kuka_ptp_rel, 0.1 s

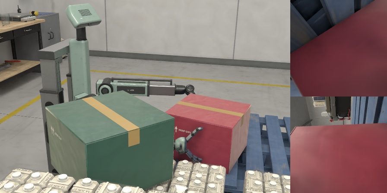R joints 21 79 114 108 -33 68, 778 -319 743, 98 17 0, 0 -1 -100, 126, tips 0 -101 126, 12 102 129, -12 90 136. L joints 13 89 158 52 -76 126, 710 127 690, 40 -69 -60, 65 -25 72, 126, tips 0 101 126, 12 -102 129, -12 -102 129. Torso joints 339. Camera 909 -1979 1627, -24 91 -35, 97 26 0

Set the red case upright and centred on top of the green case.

R: PTP_REL {A1 0.34, A2 -0.07, A3 -4.1, A4 -0.11, A5 -0.34, A6 0.06}
R: SET_middle({middle_x 0.0, middle_y 3.2, middle_z -1.6})
L: PTP_REL {A1 -0.14, A2 0.24, A3 11.5, A4 -0.40, A5 -0.49, A6 1.16}
